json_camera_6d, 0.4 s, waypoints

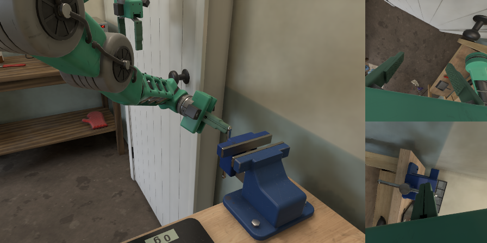R 127 27 718, 73 47 -50, 41 -88 -22, 0. L -180 -272 949, -2 88 47, 61 38 -69, 104. Base. Camera 1335, 2 -88 -47
{"right": {"position": [0.127, 0.027, 0.718], "rotation": [0.549, 0.045, 0.834, 0.412, -0.883, -0.223], "gripper": 0.000}, "left": {"position": [-0.180, -0.272, 0.949], "rotation": [0.792, -0.271, 0.546, 0.610, 0.383, -0.694], "gripper": 0.104}, "base": [0.000, 0.000, 0.000]}

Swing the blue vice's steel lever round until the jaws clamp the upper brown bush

{"right": {"position": [0.149, 0.043, 0.693], "rotation": [0.568, 0.050, 0.821, 0.407, -0.885, -0.227], "gripper": 0.000}, "left": {"position": [-0.180, -0.272, 0.949], "rotation": [0.792, -0.271, 0.546, 0.610, 0.383, -0.694], "gripper": 0.104}, "base": [0.000, 0.000, 0.000]}
